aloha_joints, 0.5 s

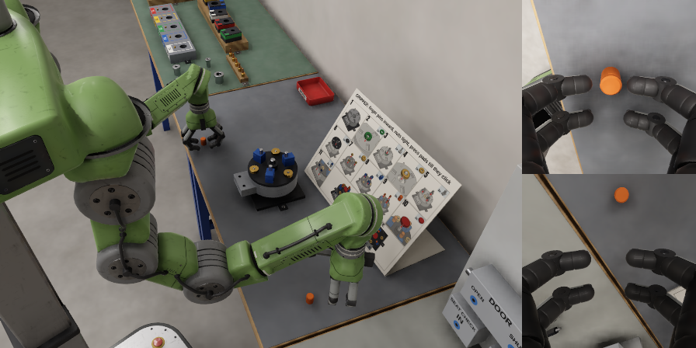R joints 30 -6 41 82 106 164 35, 425 -398 100, 0 0 -100, 76 65 0, 29, tips 18 -23 130, 18 23 131, -18 23 131, -18 -22 130. L joints 11 0 48 47 141 117 -77, 530 288 9, 0 0 -100, 90 -44 0, 29, tips 19 22 130, 18 -22 131, -18 -22 130, -18 22 131. Torso joints 798. Base. Camera -75 -721 1012, 46 55 -70, 76 -65 -1
[0.200, 0.005, 0.833, 0.821, 2.460, 2.035, -1.338, 0.23, 0.019, 0.022, 0.130, 0.018, -0.022, 0.131, -0.018, -0.022, 0.130, -0.018, 0.022, 0.131, 0.530, -0.098, 0.720, 1.437, 1.851, 2.855, 0.614, 0.23, 0.018, -0.023, 0.130, 0.018, 0.023, 0.131, -0.018, 0.023, 0.131, -0.018, -0.022, 0.130, 0.798, 0.000, 0.000, 0.000]

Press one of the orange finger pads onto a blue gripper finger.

[0.202, 0.014, 0.826, 0.814, 2.464, 2.028, -1.345, 0.22, 0.019, 0.020, 0.130, 0.018, -0.021, 0.130, -0.018, -0.021, 0.130, -0.018, 0.021, 0.131, 0.529, -0.098, 0.720, 1.436, 1.851, 2.855, 0.614, 0.23, 0.018, -0.023, 0.131, 0.018, 0.023, 0.131, -0.018, 0.023, 0.130, -0.018, -0.022, 0.131, 0.798, 0.000, 0.000, 0.000]
